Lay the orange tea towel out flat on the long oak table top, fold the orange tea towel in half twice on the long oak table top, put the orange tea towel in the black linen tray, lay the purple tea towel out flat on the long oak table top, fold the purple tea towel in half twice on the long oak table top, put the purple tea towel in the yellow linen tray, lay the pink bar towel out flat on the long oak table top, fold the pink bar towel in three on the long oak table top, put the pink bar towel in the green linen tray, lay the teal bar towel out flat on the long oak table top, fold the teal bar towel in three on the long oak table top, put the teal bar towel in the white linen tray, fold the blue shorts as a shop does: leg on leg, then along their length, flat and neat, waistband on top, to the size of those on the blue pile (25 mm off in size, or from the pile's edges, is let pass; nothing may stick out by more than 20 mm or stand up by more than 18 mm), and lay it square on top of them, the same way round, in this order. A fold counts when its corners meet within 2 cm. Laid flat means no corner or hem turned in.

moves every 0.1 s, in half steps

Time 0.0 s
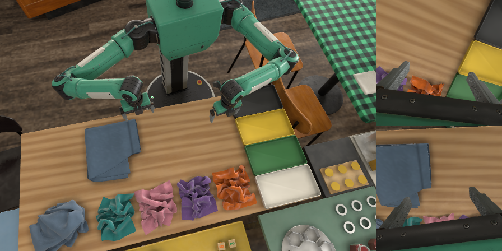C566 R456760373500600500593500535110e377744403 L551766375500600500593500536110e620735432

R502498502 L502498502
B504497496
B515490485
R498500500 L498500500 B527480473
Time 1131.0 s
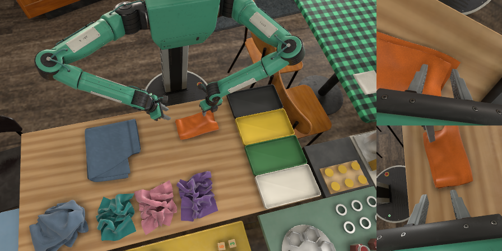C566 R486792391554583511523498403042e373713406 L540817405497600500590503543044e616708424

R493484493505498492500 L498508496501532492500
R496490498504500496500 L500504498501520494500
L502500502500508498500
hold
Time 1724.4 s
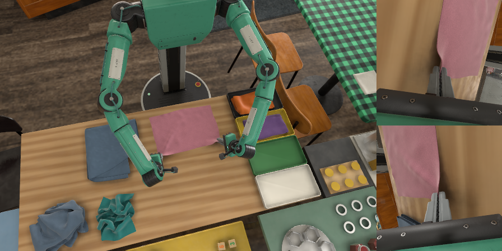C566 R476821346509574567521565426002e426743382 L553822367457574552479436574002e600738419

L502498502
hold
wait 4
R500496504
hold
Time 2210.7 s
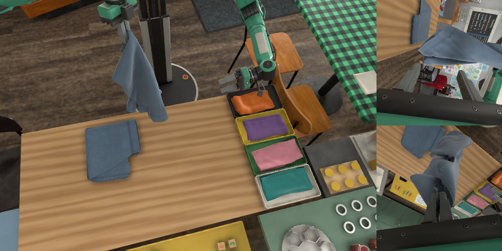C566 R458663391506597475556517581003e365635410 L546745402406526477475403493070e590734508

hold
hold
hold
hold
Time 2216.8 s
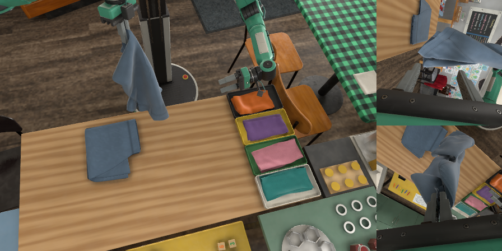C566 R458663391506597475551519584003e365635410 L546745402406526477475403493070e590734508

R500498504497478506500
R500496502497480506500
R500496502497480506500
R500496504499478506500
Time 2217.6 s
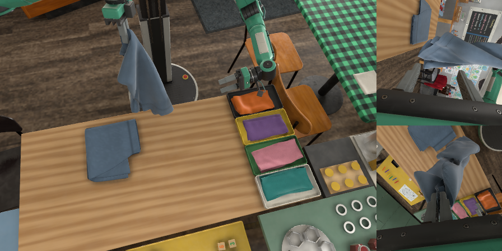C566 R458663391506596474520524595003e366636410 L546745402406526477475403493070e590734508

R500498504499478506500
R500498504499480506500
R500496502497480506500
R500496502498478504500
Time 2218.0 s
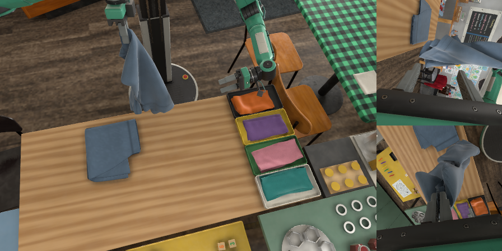C566 R458663391506596474504525597003e366636409 L546745402406526477475403493070e590734508

R498498504500478504500
R498498504499478506500e500498500
R498498504497478506500e500496500
R500496504497478506500e502498500
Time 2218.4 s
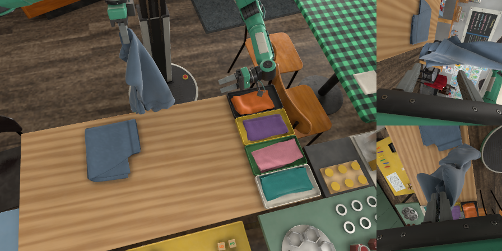C566 R458663391506597475487526596003e366636409 L546745402406526477475403493070e590734508

R500496504499478506500
R500496504499478506500
R498496502498478504500
R498498504498478504500
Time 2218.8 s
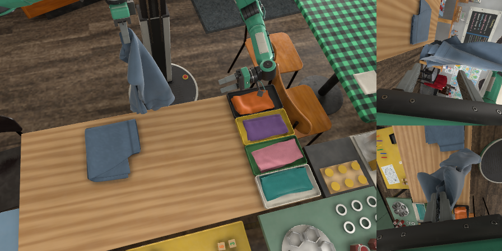C566 R458663391506597475470526592003e366636410 L546745402406526477475403493070e590734508

R498496504499478506500
R500496504499478506500
R500498502497478506500
R500498502497478506500
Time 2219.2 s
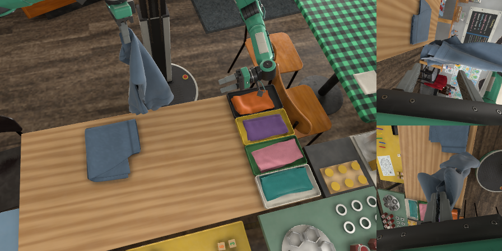C566 R458663391506597475455525586003e366636409 L546745402406526477475403493070e590734508

R500496504499476506500
R500496504499476506500
R498498504497478506500
R498498504497478506500
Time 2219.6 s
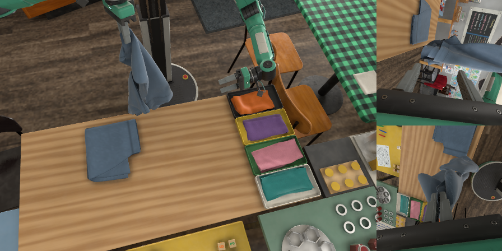C566 R458663391506597475440524576003e366637409 L546745402406526477475403493070e590734508

R500496504499478506500
R500496504499478506500
R500498504500478504500e500498500
R500498504498476504500e498498502
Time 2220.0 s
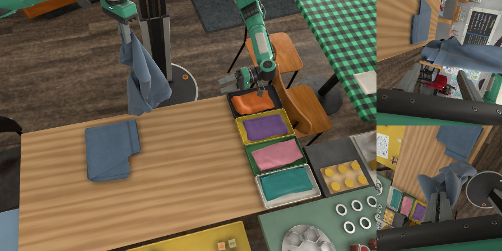C566 R458663391506597475427521565003e366637409 L546745402406526477475403493070e590734508

R498496504497476506500
R498496504499478506500
R500496502499478506500
R500498502499478506500
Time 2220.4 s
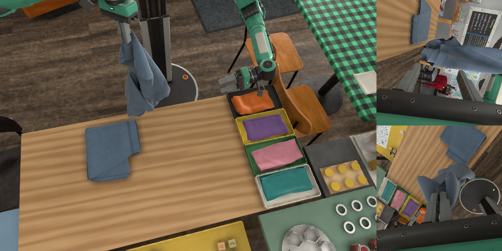C566 R458663391506597475416519551003e366637409 L546745402406526477475403493070e590735508

R500496504497478506500
R500496504
hold
hold
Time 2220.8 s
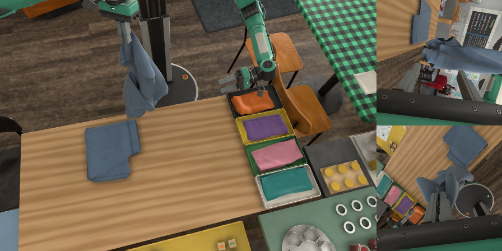C566 R458663391506596474411517543003e366637409 L546745402406526477475403493070e590734508

hold
R500496504500498500500
hold
hold
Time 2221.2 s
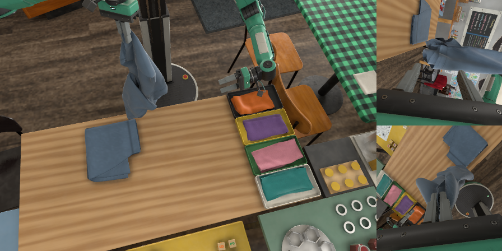C566 R458662391506596474411517542003e366637409 L546745402406526477475403493070e590734508

hold
hold
R498498502
hold
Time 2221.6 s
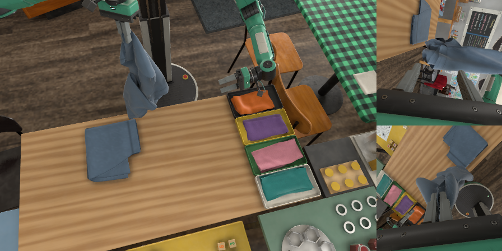C566 R458663391506596474411517542003e366637409 L546745402406526477475403493070e590734508

hold
hold
hold
hold
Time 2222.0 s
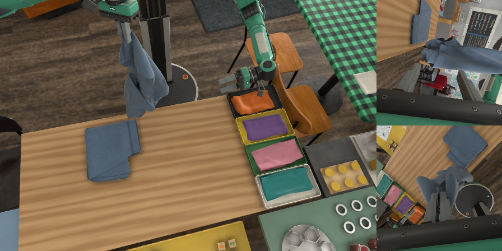C566 R458663391506596474411517542003e366637409 L546745402406526477475403493070e590734508

hold
hold
hold
hold
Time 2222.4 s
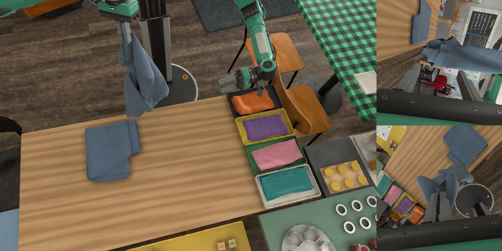C566 R458663391506596474411517542003e366637409 L546745402406526477475403493070e590734508

hold
hold
hold
hold
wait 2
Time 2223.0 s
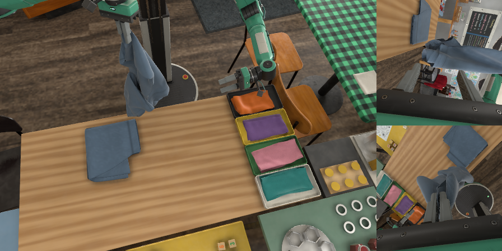C566 R458663391506596474411517542003e366637409 L546745402406526477475403493070e590734508

hold
hold
hold
hold
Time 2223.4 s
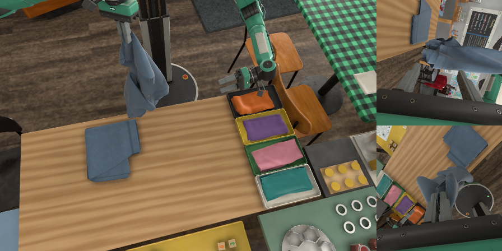C566 R458663391506596474411517542003e366637409 L546745402406526477475403493070e590734508

hold
hold
hold
hold
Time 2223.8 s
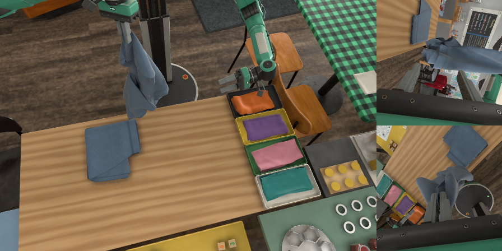C566 R458663391506596474411517542003e366637409 L546745402406526477475403493070e590734508

hold
hold
hold
R501496506500496500500 L498498504514498503493
R505496507500494502500 L498498504527496509500
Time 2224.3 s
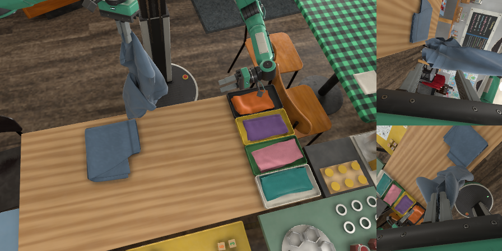C566 R458663391507596474410517541003e366637409 L545745402406526478477404486063e590734508

R507498507498492502500 L498498504533494511493
R507498507498490502500 L496498502533494511500
R507496507498490502500 L496496502531494509495
R507496507498492502500 L496496502531494509500
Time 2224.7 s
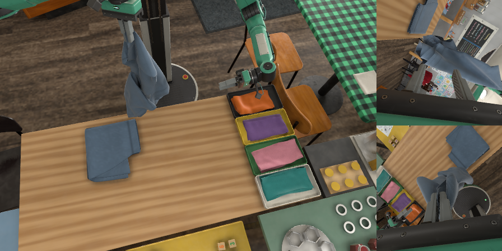C566 R460663392507596473408516535003e368637408 L545745402405524479485408463050e591734507

R505496507498492502500 L498496504533494509500
R506498505498492502500 L498496504533494511500
R506496505498492502500 L496496504533494511500
R507498507498490502500 L496498504533494509500e505492490
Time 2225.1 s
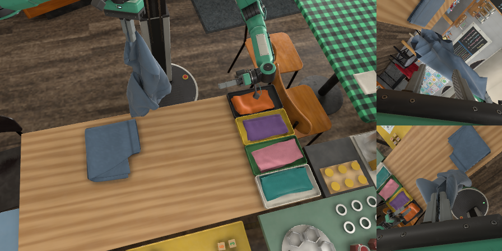C566 R462663392507596472406515529003e369637408 L544745402404521481494420440050e591733506

R507496507498490502500 L498498502531494509500e507490491
R507496507498492502500 L498496502531494511500
R508496505498492502500 L498498504533496509500
R508496505498490504500 L496496504533498509500
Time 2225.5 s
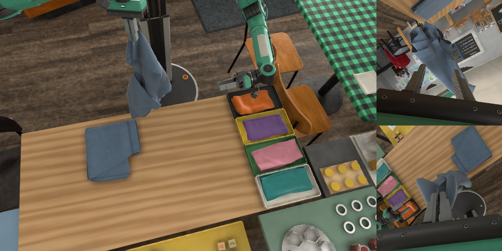C566 R464662393507595471404514523003e371636407 L544745402403519482502437422050e593732506

R506498505498490504500 L498496502533496507500
R505498507498492502500 L498498502533496507500
R507496507498492502500 L498498504533496509500
R507496507498492502500 L496498504533496509500
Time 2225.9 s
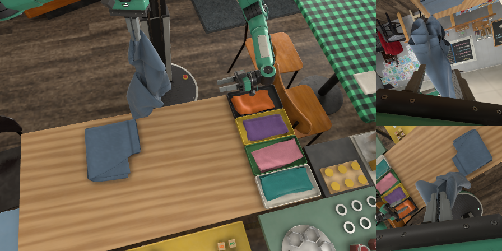C566 R466662393507595470402512516003e372636406 L544744402403517484508459409050e593731505

R507498507498492502500 L496498504533498507500
R508498505498490502500 L496496502533498507500
R508498505498490502500 L496496502533496509500
R506496505498492502500 L498498502533496509500e505492490
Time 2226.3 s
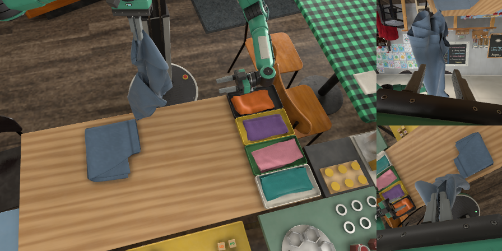C566 R467663393508595469401511510003e374636406 L543744402402515486512484402050e594730503

R505496507498492502500 L498498504533496507500
R505496507498492502500 L498496502531498507500
R505498507498492504500 L494498503533498507500
R506498505498490504500 L496496502533498507500
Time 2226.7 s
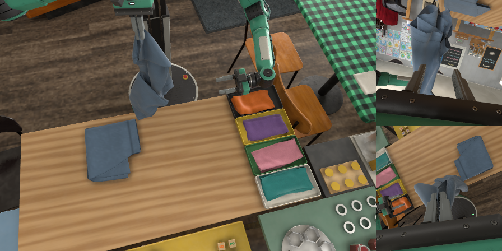C566 R469663394507594467400509503003e375635405 L543744402402513487514509401050e595729503

R507498507498490502500 L498496502533498507500
R507496507498492502500 L496498502533500507500
R505496507498492504500 L496498504533500507500
R506496505498492504500 L496496504534498505500
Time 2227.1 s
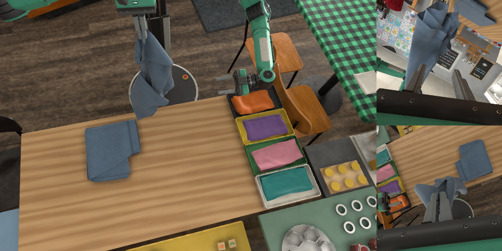C566 R471663395508594466400507497003e377635405 L542744402401510490513535407050e595728501

R506496505498492502500 L496496504534498505500e507490491
R505496507498492502500 L496496504533500507500e505490488
R505498507498492502500 L498498504533500507500e503494488
R508498505498490502500 L496496504533498507500
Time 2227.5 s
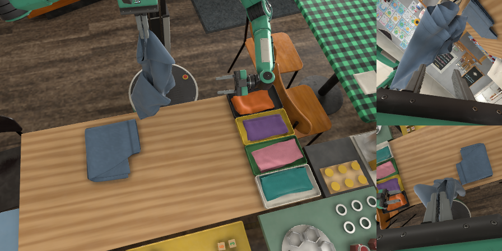C566 R472663395508593465401506491003e378634404 L542744402401508491512558419050e597727500

R508498505498490504500 L498496502534498505500
R507496507498492504500 L498496502534500505500
R505496507498492502500e506494499 L498498502534500505500
R506496505498492502500e504494500 L496498504534500505500
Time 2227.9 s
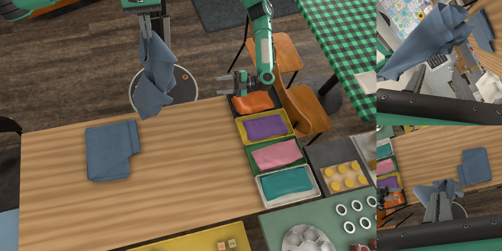C566 R474662396509593464401503485003e380634404 L541743402400506492510577437050e597726499

R506498505498492504500 L496496504534502505500
R505498507498492504500 L496496504534502505500
R505496507498490502500 L496496502534502505500
R505496507498490502500 L496498502534500505500
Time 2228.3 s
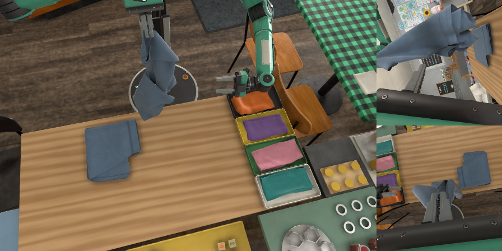C566 R476663396509592463402501478003e381633404 L541743402400504495505591458050e598725498

R505496507498492502500 L494496501534500505500e501490486
R507498507498492504500 L496496504534502503500
R508498505498492504500 L498496502534502503500
R506498505498492504500 L498498504536502506500
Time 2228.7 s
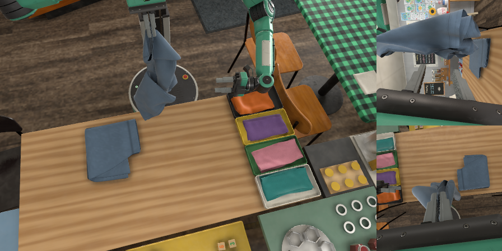C566 R478663397509592462404498473003e383632403 L540743402400502496502598483050e599723496

R506496505498492502500 L496496504536500506500
R505496507498492502500 L496498504534502505500
R505496507498490504500 L496496502534502503500
R507498507498490504500 L496496502534502503500
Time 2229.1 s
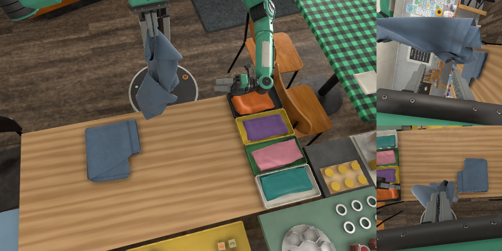C566 R480662397509592461406495467003e385632403 L540742402400499498499600509050e599723495

R508498505498492504500 L498496504534504503500
R506496505498492504500 L498498504534504503500e502490484
R504496504498492502500 L496498504534504503500e504490484
R503496506498492502500 L496498504534504501500
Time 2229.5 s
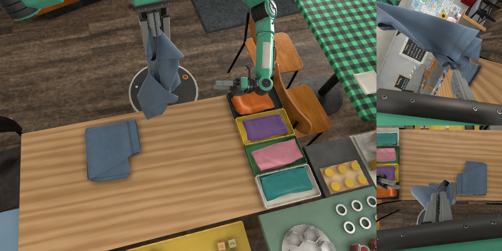C566 R481663398510591460408493461003e387631402 L539743403400497500497594534050e600721493

R505496507498492504500 L496496502534504501500
R505496507498492504500 L496496502534504503500
R508498505498492504500 L496496504534504503500e489504491
R508498505498492504500 L496496504534504503500e486510495
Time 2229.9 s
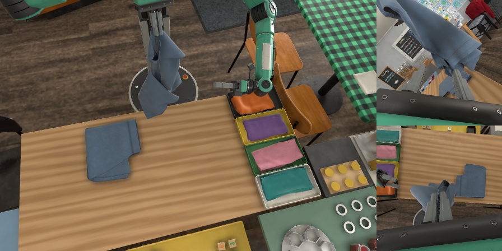C566 R483662398510591459411490456003e389631402 L539742403400495502497582557050e599720492

R505498507498492504500 L496496504534502503500e489506493
R505498507498492502500 L496496502534502503500e493502491
R505496507498492502500 L496496502534504501500e491504489
R505496507498492504500 L496498504534506501500e485510488
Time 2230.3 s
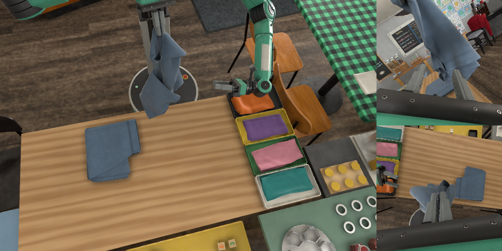C566 R485662399510590458414487451003e390630402 L539742403400492503497565576050e598722492

R506496505496492504500 L496498504534506501500e487504487
R506496505496490504500 L496498504534506501500e493498485
R505496507498490504500 L496496502534506501500
R505496507498492504500 L496496502534506501500
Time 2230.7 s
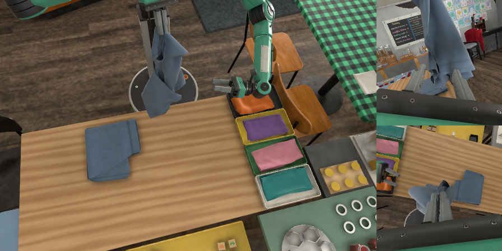C566 R487662399510589456417483446003e392629402 L538742403401490505500543590050e597722490

R504496504498492504500 L496496502534506501500e491502487
R504498504498492504500 L496496504534506501500e485510490
R506498505498492504500 L496498504534506501500e487508491
R505496507498492504500 L496496504534506499500
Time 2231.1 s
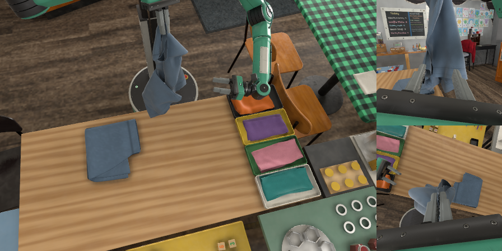C566 R488662400511589455421480442003e394629401 L538742403401488507505518598050e595723489

R505496507498492504500 L496496504534506499500
R506498505498492504500 L496496502530506501500e491502489
L496498502518504502500e489506491
Le493504493
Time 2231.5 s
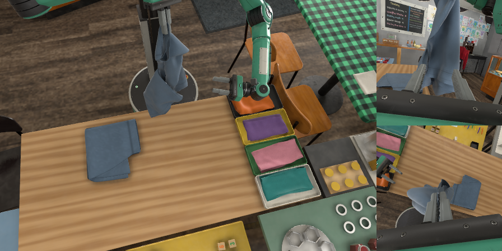C566 R490662400511588455424478439003e395629401 L537741403401486508508500600050e595723488

hold
L498496502500500500500
hold
R498496504
